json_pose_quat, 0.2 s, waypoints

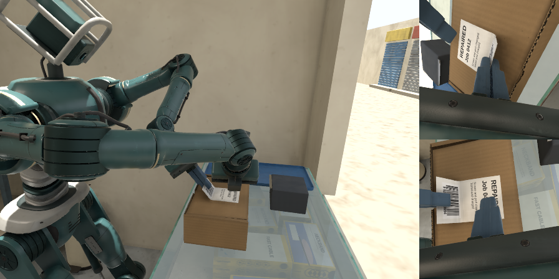R 542 -30 126, -5 64 -77, 100 8 0, 0. L 464 -6 110, 64 -1 -77, -77 1 -64, 1. Base. Camera 569 -691 466, -14 94 -30, 99 15 3
{"right": {"position": [0.542, -0.030, 0.126], "rotation": [0.250, -0.639, -0.690, -0.231], "gripper": 0.000}, "left": {"position": [0.464, -0.006, 0.110], "rotation": [0.239, -0.661, 0.668, -0.244], "gripper": 0.001}, "base": [0.000, 0.000, 0.000]}

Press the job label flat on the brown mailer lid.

{"right": {"position": [0.540, -0.008, 0.106], "rotation": [0.249, -0.640, -0.689, -0.232]}, "left": {"gripper": 0.005}}
